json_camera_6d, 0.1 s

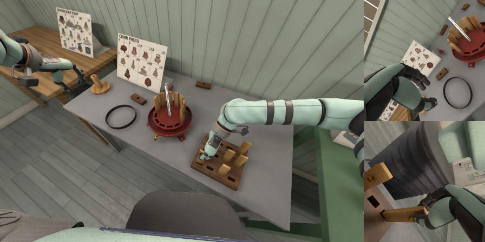R 85 126 514, -27 44 86, -48 71 -52, 7, tips 13 29 104, 20 48 106, 5 48 105. L -353 -118 433, -18 51 84, -44 73 -53, 27, tips 13 -20 104, 20 -59 105, 5 -59 105. Base. Camera 644, -1 -59 -81
{"right": {"position": [0.085, 0.126, 0.514], "rotation": [0.837, 0.547, -0.022, -0.478, 0.711, -0.515], "gripper": 0.007, "thumb": [0.013, 0.029, 0.104], "index": [0.020, 0.048, 0.106], "middle": [0.005, 0.048, 0.105]}, "left": {"position": [-0.353, -0.118, 0.433], "rotation": [0.881, 0.465, -0.089, -0.437, 0.725, -0.532], "gripper": 0.027, "thumb": [0.013, -0.020, 0.104], "index": [0.020, -0.059, 0.105], "middle": [0.005, -0.059, 0.105]}, "base": [0.000, 0.000, 0.000]}

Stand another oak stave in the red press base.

{"right": {"position": [0.082, 0.117, 0.503], "rotation": [0.780, 0.620, -0.087, -0.574, 0.654, -0.492], "gripper": 0.000, "thumb": [0.015, 0.045, 0.099], "index": [0.018, 0.040, 0.103], "middle": [0.005, 0.040, 0.101]}, "left": {"position": [-0.353, -0.118, 0.433], "rotation": [0.880, 0.466, -0.089, -0.437, 0.725, -0.532], "gripper": 0.026, "thumb": [0.013, -0.020, 0.104], "index": [0.020, -0.059, 0.105], "middle": [0.005, -0.059, 0.105]}, "base": [0.000, 0.000, 0.000]}
